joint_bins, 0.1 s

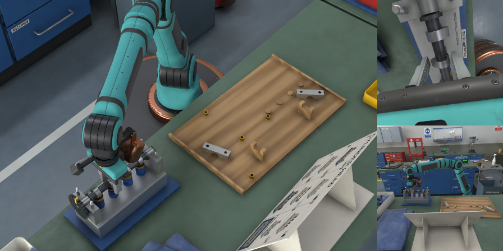R joints 76 20 72 -2 89 -146, 250 -770 130, -4 2 -100, -94 33 4, 44. Camera 888 -1549 1533, -29 57 -77, 90 43 -2

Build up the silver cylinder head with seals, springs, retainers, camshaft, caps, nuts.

128 128 124 128 132 128 101
